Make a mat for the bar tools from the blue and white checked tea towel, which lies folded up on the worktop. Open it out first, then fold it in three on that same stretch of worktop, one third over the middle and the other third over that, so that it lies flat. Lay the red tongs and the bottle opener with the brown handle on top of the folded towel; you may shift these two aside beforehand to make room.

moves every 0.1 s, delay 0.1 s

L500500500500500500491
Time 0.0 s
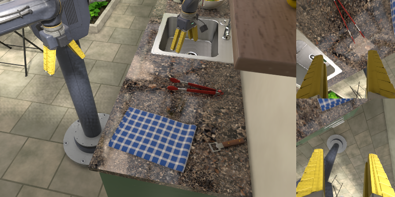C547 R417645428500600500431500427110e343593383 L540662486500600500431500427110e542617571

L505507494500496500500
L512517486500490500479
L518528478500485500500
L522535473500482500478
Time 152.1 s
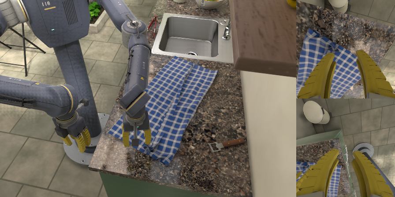C547 R433685364500600501411499547039e350613380 L486698375499600500401499487060e482632462

hold
hold
L512502505500511500500
L526503510500523500505
L537505514500531500500e523503513
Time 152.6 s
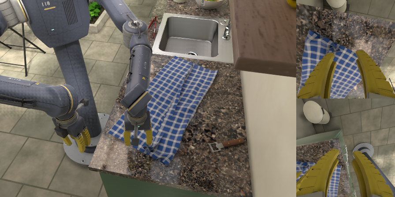C547 R433685364500600501412499547039e350613380 L490698377499600500400499498060e484632462

L537507514500533500500e522504513
L527512510500524500500
L513518505500512500500
L503520502
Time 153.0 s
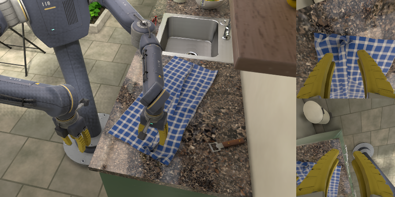C547 R433685364500600501411499547039e350613380 L503703382499600500407499537066e491635467

L499519502500502499500
L493512506500504499500
L486505512499507500500
L484501516499509500500
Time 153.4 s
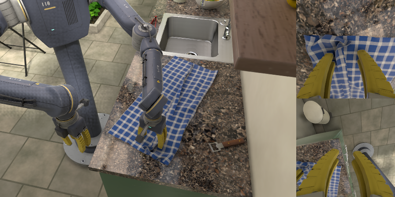C547 R433685364500600501411499547039e350613380 L501709384500600500409500542066e492639468

L483500516500509500500
L483499516501509501500
L486499518501509501500e517497513
L496500523500506501500
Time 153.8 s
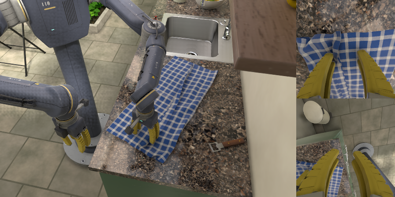C547 R433685364500600501412499547039e350613380 L494709391500600499416500554066e502640476

L505500527500503501500
L512501529
L514501529
L514500529501500500500
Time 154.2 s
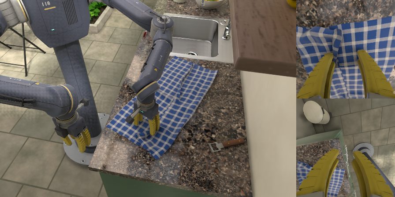C547 R433685364500600501411499547039e350613380 L496709402500600499419501558066e512639485

L514500529
L514500529
L515501529
L515501529
